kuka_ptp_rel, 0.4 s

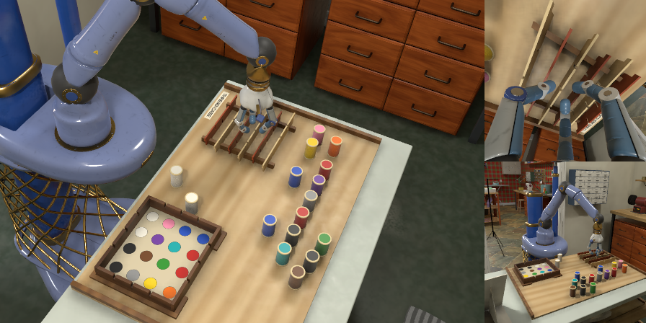R joints -28 27 1 104 0 49 -151, 458 221 75, 0 0 -100, -100 -1 0, 29, tips 0 -26 146, 18 11 146, -18 10 146. Torso joints 466. Base. Camera 849 -806 1172, -25 61 -75, 90 43 6

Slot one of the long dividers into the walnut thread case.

PTP_REL {A1 0.01, A2 0.33, A3 0.03, A4 0.15, A5 -0.03, A6 -0.48, A7 0.03}
GRIP(26.7)
SET_thumb({thumb_x 0.0, thumb_y 0.7, thumb_z 2.0})
SET_index({index_x 6.2, index_y 4.3, index_z 3.9})
SET_middle({middle_x -7.3, middle_y 4.3, middle_z 3.9})
